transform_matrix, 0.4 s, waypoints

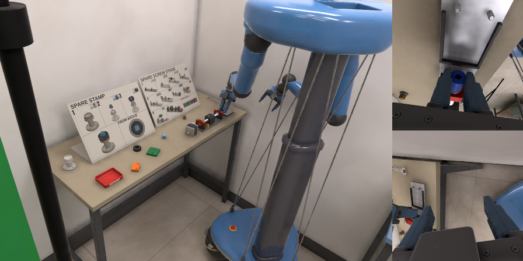R 392 -66 992, 43 20 -88, -52 -74 -42, 84. L 505 173 898, -28 34 -90, -78 -62 0, 23. Base. Camera -1096 749 1782, 82 -21 -53, -20 -98 8
right matrix: 0.737 -0.525 0.426 0.392 -0.643 -0.739 0.202 -0.066 0.209 -0.423 -0.882 0.992; gripper: 0.084
left matrix: 0.557 -0.783 -0.275 0.505 -0.704 -0.621 0.343 0.173 -0.440 0.003 -0.898 0.898; gripper: 0.023
base: 0.000 0.000 0.000

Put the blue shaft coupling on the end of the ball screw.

right matrix: 0.737 -0.523 0.428 0.393 -0.642 -0.740 0.202 -0.066 0.211 -0.423 -0.881 0.993
left matrix: 0.555 -0.784 -0.278 0.499 -0.702 -0.620 0.350 0.179 -0.447 0.001 -0.895 0.900; gripper: 0.000
